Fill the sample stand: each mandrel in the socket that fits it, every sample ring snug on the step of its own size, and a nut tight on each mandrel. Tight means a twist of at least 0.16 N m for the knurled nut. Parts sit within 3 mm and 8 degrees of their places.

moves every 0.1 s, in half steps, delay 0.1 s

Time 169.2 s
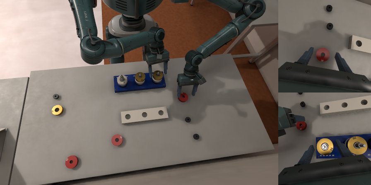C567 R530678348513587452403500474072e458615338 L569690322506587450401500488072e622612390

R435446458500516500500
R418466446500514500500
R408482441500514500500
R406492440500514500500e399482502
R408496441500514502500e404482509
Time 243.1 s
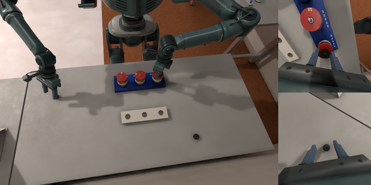C567 R386690323473587459417500555056e364605400 L531676350500600500528500596036e604606366

L500502500502394500500
L500500498502392500500
L500500500500392500500e504506502
L502500500500394500500
L500500500500394500500
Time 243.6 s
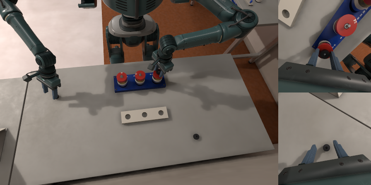C567 R386690323473587459417500555056e364605400 L531676350500600500433500574036e604609367

L500500500502392500500
L500500500502392500500e502508502
L500500498500392500500
L500500500500394500500
L500500500502394500500
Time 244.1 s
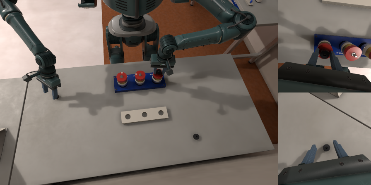C567 R386690323473587459417500555056e364605399 L531676350500600500402500482036e605612368

L500500500502392500500e498506500
L502502500502392500500
L500500500500402500500
L500500500500438500500
hold
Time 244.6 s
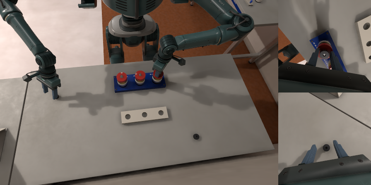C567 R386690323473587459417500555056e364605400 L531676350500600500457500410036e605615368

hold
L500500500500500500487
hold
hold
hold
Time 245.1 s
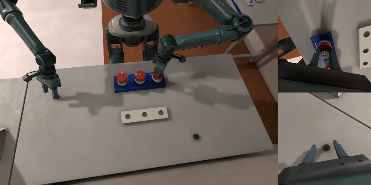C567 R386690323473587459417500555056e364605400 L531676350500600500461500408029e605615369

hold
L500500500500500500493
L500500500500500500504
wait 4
L500500500500546498500
L500500500500592498500
L500500500500606500500e498482496
L500500500500608500500
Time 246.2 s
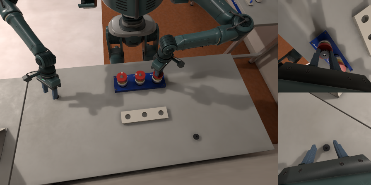C567 R386690323473587459417500555056e364605400 L531676350500600500419500441029e605613368

L500500500498608500500
L500500500498608500500
L500500500498608500500
L500500500498608500500
L500500500498608500500e497482496
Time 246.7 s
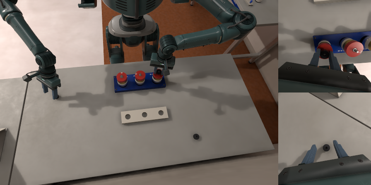C567 R386690323473587459417500555056e364605400 L531676350500600500408500539029e604611367

L502500500498608498500
L502500500498608498500
L502500500498608500500
L502500500498608500500
L502500498498608500500
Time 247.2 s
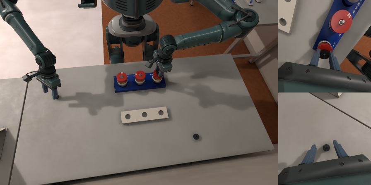C567 R386690323473587459417500555056e364605400 L531676350500600500485500599029e604607367

L500500498498610500500e495484495
L500500498498608500500
L500500498498608500500
L500500498498608500500
L500500498498608502500
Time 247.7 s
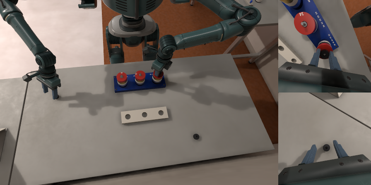C567 R386690323473587459417500555056e364606400 L531676350500600501577499564029e603604366

L500500498498608502500e500488500
L500500498498608502500
L498500498498608502500
L498500498498608502500
L498500498498606502500e500488500
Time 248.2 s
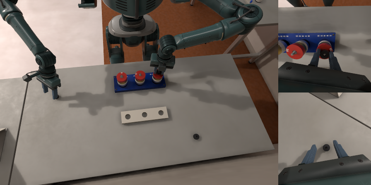C567 R386690323473587459417500555056e364605400 L531676350500600500595500468029e603602366

L498500500498586502500
L498500500498562500500
L498500500500536500500
hold
hold
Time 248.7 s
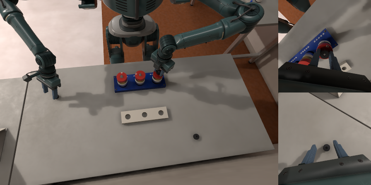C567 R386690323473587459417500555056e364606400 L531676350500600500568500427029e603601365

hold
R502512504 L498500500500502502517
R503526506
R503538506
R503542506 L500498500
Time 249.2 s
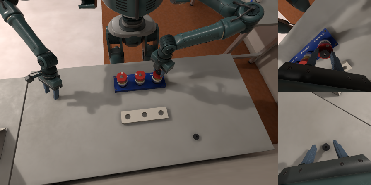C567 R386695324472587459417500555056e365606398 L531676350500600500568500427046e603601365

R502538504 L500486500
R502528502500500500463 L500472500
R500514500 L500466500
R500504500 L500468500
L502482500
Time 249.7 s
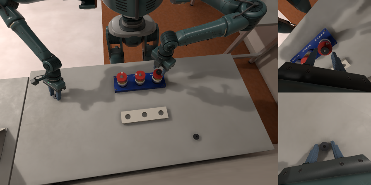C567 R387701325473587459417500555032e365607394 L531670350499600500568500427046e603597366

hold
hold
hold
R504480498500498500500 L498498500500454500500
R512458497500494500500 L500498500502406498500e498496498
R537442492500492500500 L500496500502390500500
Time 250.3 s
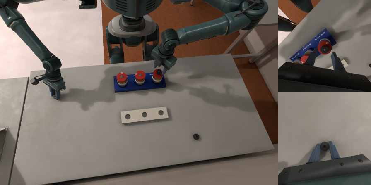C567 R387698325473587458416500554029e365606396 L531669350500600500583500445046e603597366

R562436487500492500500 L500496500500390500500
R581438483500492500500 L500498500500390500500
R589442480500492500500 L500498500502390500500e500498500
R593446481500490500500 L500498500502392500500
R593446483500490500500 L502496500502392500500
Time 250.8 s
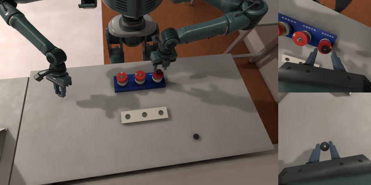C567 R407682320476587456412500547029e367605387 L531668350500600500590500544046e603597366

R594450489500490500500 L502496500502390500500
R599454496500490500500 L500496500500390500500e500498500
R600458504500490500500 L498498500500390500500
R601464514500490500500 L500498500502390500500
R600472524500490500500 L500496500502390500500e498498500
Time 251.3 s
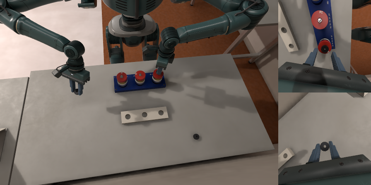C567 R434669319481587454408500539029e378602367 L531667350500600500507500600046e604598366

R601480534500490500500e561486425 L500496500500390500500
R597488546502490500500 L500496500500390500500
R595492552502490500500 L502498498500398500500
R592498557500490500500 L510504483500434500500
R590502559500492498500e600510440 L520508464496470502500
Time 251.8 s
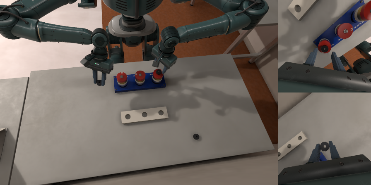C567 R461665330485587452405500530029e399601347 L531666349500600500421500562046e604598367

R586508557500492498500e605512446 L533514442492484503500
R578514552500492500500e602518458 L543520425490486503500
R552524534502494500500 L549522413488484503500
R524528517502496500500 L551522409485482504500
R507520507 L551522407483480504500e513512512
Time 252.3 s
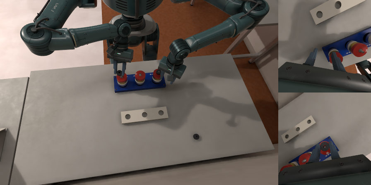C567 R480669343488587452403500524029e421606338 L542671330498600491412503547046e609601371

L553522408483478504500e505510505
L553524408483478504500e500510498
L553524408483478504510e496516498
L551522407481476504500
L551520407479474504500
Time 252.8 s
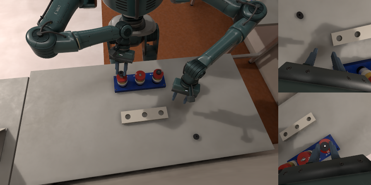C567 R480670343488587452403500523029e421607338 L557677305498597476404505527054e609605371

L551520409479472506500
L551520411479472506500
L551520409481476504500
L551522409483480504500
L549526413484480502500
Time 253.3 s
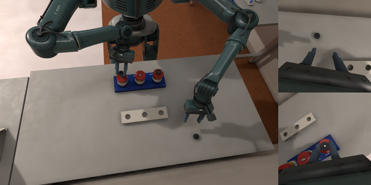C567 R480670343488587452403500523029e421607338 L571683280502591459400503502056e603612366

L544528423486480502500
L529526447488486503500
L513522473492492501500
L501512488496496502500
hold
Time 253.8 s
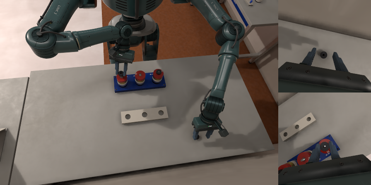C567 R480670343488587452403500523029e421607338 L580690266506587451401501489056e595618362

L498500500
hold
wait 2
R502500498
hold
R502504498
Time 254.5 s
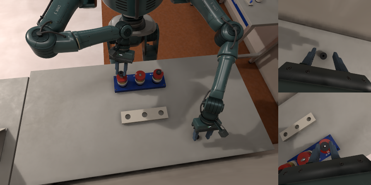C567 R480670343488587452403500523029e421607338 L579690265506587451401500489056e595618362

R500508498
R500510500
R500510500
R500510500
R500510500
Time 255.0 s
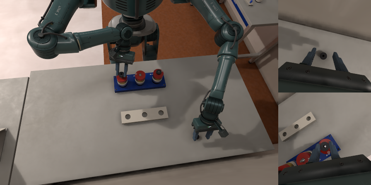C567 R481672343488587452403500523029e421608338 L579690265506587451401500489056e595618362

R500510500
R500510500
R500500500
hold
hold
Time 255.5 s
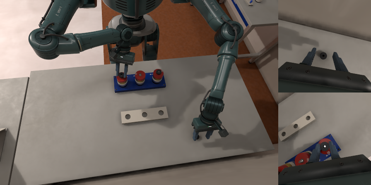C567 R480674343488587451403500523029e421609338 L579690265506587451401500489056e595618362

hold
hold
hold
R500500500500500500510
R500500500500500500507
hold
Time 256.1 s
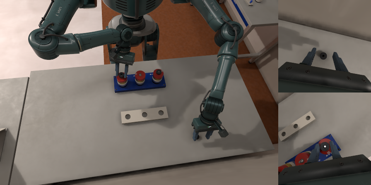C567 R480674343488587451403500523036e421609338 L579690265505587451401500489056e595618362

hold
hold
R500502500512500497500
R500502502527500493500
R500502502533500492500
R502502502533500492500
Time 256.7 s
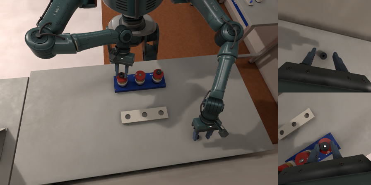C567 R480674343491593463403500523036e415609340 L579690265505587451401500489056e595618362

R502502502533500492500
R502502502533500492500
R502502502533500492500
R500502504531494492500
R500500502521462496500e489492505
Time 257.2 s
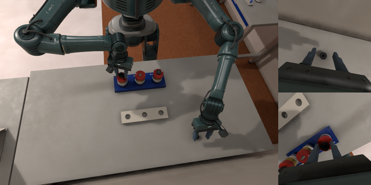C567 R481675344498600491403500523036e408609342 L579690265505587451401500489056e595618362

R502500500506424499500
R502500500498404500500
R500500502498398500500
R498500500498398500500
R500500500498400500500
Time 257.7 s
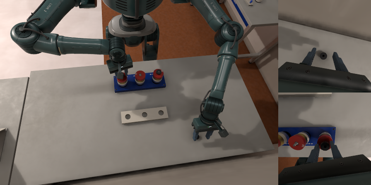C567 R481675344500600500414500449036e407607343 L579690265506587451401500489056e595618362

R500500500500400500500e500488498
R500500500500400500500
R500500500498400500500
R500500500498398500500e502488498
R500500500498398500500
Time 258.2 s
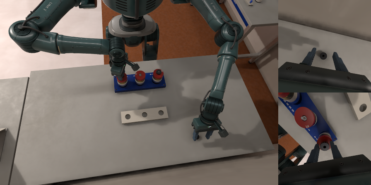C567 R481675344500600500492500400036e408605342 L579690265506587451401500489056e596618362

R500500500500400500500
R500500500500400500500
R500500500498400500500e502490498
R500500500498400500500
R500500500500400500500
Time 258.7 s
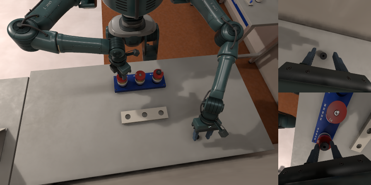C567 R481675344500600500570500429036e408603342 L579690265506587451401500489056e595618362

R500500500500400500500
R500500500500400500500e504488498
R500500500498398500500
R500500500498398500500
R498500500500400500500
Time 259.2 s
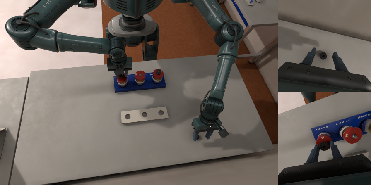C567 R481675344500600500597500526036e409600342 L579690265505587451401500489056e595618362

R500500500500406500500
R500500498500438500500
R500500500500476500500
R500500500
R500500500500500500487
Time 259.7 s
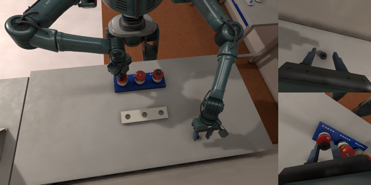C567 R481675344500600500567500574036e409600342 L579690265505587451401500489056e595618362

hold
hold
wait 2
R500500500500502500493
R500500500500500500504
hold
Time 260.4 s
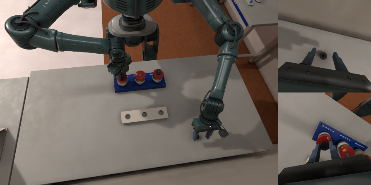C567 R481675344500600500567500574029e409600342 L579690265506587451401500489056e595618362

hold
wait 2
R500500500500548500500e500494500
R500500500500594500500
R502500500500608500500
R502500500502608500500
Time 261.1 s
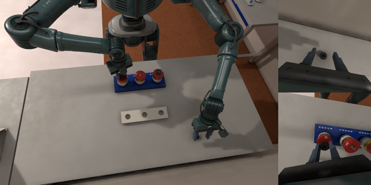C567 R481675344500600500596500527029e409600342 L579690265506587451401500489056e596618362

R500500500502610500500
R500500500502610500500
R500500500502610500500e498506500
R500500500502610500500
R502500500502610500500
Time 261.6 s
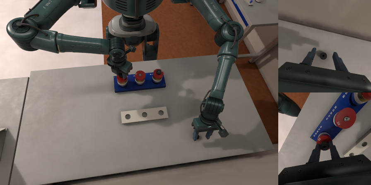C567 R481675344500600500572500431029e408603342 L579690265506587451401500489056e595618362

R502500502502610500500
R500500502502610500500e502502500
R500500500502610500500
R502500500502610500500
R502500500502612500500
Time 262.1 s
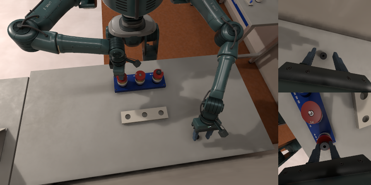C567 R481675344500600500477500403029e408605343 L579690265506587451401500489056e596618362

R502500500502610500500
R502500500502610498500
R502500500502610498500
R502500500502610498500e498504502
R502500500502610498500
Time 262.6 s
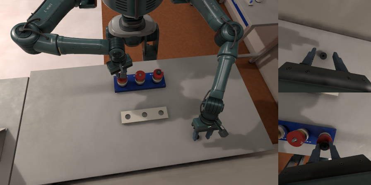C567 R481675344500600500408500462029e407608343 L579690265506587451401500489056e596618362

R502500500502610500500
R502500500502610500500
R500500500500610498500
R500500500500610498500
R500500498502604500500e498508502
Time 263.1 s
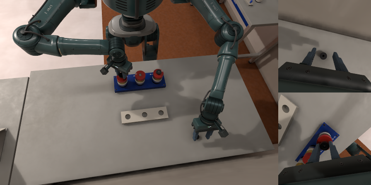C567 R481675344500600500427500568029e406612344 L579690265506587451401500489056e595618362

R500500498502564500500
R500500500500522500500
hold
hold
R500500500500500500510
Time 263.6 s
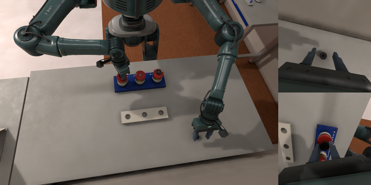C567 R481675344500600500449500586029e406612344 L579690265506587451401500489056e595618362

R500500500500500500507
hold
hold
R500500500500492500500
R500500500500454500500
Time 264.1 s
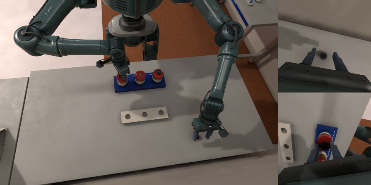C567 R481675344500600500447500585036e406612344 L579690265506587451401500489056e595618362

R500500500500412500500
R500500500498394500500e504482497
R500500500498390500500
R500500500498390500500
R500500500500390500500
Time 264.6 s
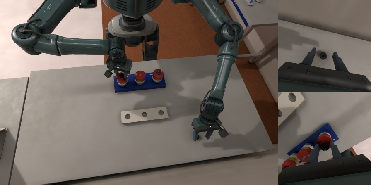C567 R481675344500600500400500507036e407609343 L579690265506587451401500489056e595618362

R500500500500390500500
R502500500498390500500e504486497
R500500500498390498500
R500498500500390500500
R500500500498392500500
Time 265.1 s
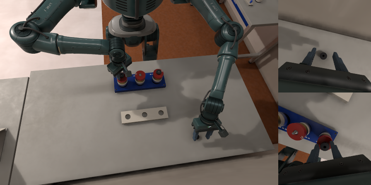C567 R481675344500600500435500424036e407607343 L579690265506587451401500489056e596618362

R500500500498390500500e502488498
R500500500498390500500
R500500500500390500500
R500500500500390500500
R500500500498390500500e502486498
